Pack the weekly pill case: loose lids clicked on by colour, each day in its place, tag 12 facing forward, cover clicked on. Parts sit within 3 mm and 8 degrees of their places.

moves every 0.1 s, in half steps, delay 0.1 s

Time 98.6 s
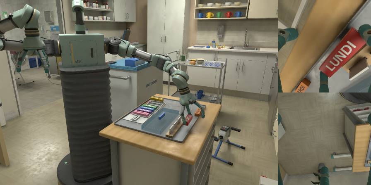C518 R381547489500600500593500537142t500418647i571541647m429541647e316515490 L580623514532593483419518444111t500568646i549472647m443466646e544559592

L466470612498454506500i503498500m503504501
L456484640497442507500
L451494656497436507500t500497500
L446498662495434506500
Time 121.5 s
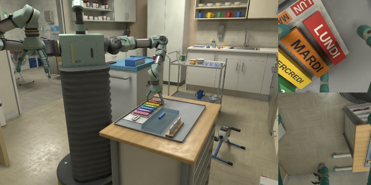C518 R381547489500600500593500537142t500418647i571541647m429541647e316515490 L537635614514594530548467582117t500566647i559466646m443466646e544530644

Li487503501
L497500500503500497500m511502501
hold
hold
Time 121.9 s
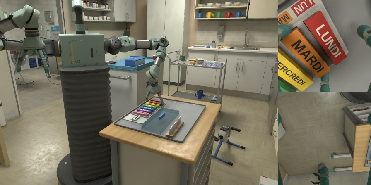C518 R380547489500600500593500537142t500418647i571541647m429541647e316515490 L536635614517593533546462580117t500566647i558467646m442468646e544532643

hold
Lt500505500i491500502m508499502
Lt500508500i495497503m504496503
L500500503i496497503m503495503
Li497497502m502495502
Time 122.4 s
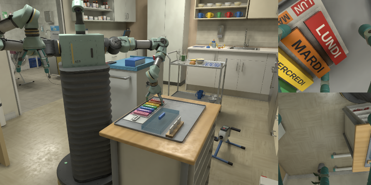C518 R380547489500600500593500537142t500418647i571541647m429541647e316515490 L536635614518592534546462580120t500570647i559466647m441467647e544533642

Li498497501m501495501
L499502502i499497500m500495500
Li500497500m500495500
Lm499496499
Li501497499m498496499
Li502497499
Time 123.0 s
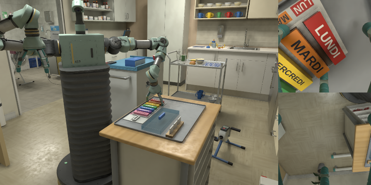C518 R380547489500600500593500537142t500418647i571541647m429541647e316515490 L536635614518592534546462580127t500574647i560464648m439463648e544532643

L499498502i503497499m499497499
L499488502i503498499m499498499
L499472502i503498499m499499499
L498454499i502500499m499501500
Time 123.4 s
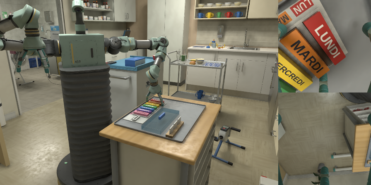C518 R381547489500600500593500537142t500418647i571541647m429541647e316515490 L536634614517592534546462580132t500574647i563462647m437460647e544532643

L501440493500502500500t500495500i499503500m501504500
L504436470497506503500t500488500i491507500m509508500
L510440441493510505500i491507500
L514458406491514508500t500492500i491506500m509506500
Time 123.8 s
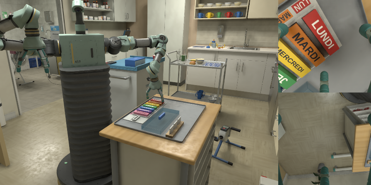C518 R381547489500600500593500537142t500418647i571541647m429541647e316515490 L537625611517593533548463580119t500566647i559465647m441465647e543528645

L519476384490516510500t500496500i491506500m510506500
L523490370490518510500t500497500i490506500m510506500
L524494365490520510500t500496500i490505500m510506500
L523496364490520510500t500493500i490505500m510506500
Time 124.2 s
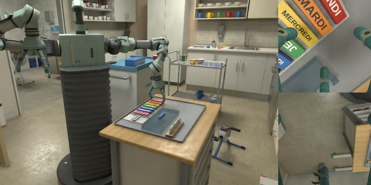C518 R381547489500600500593500537142t500418647i571541647m429541647e316515490 L540621592515595526557470577097t500560647i548473647m453472647e545533640

L523496364487520510500t500492500i490506500m510506500e517556416
L523496364487520510500t500491500i490506500m510506500
L524496365487520510500t500492500i495503500m504503500
L523496364487520510500t500491500i495503500m504503500
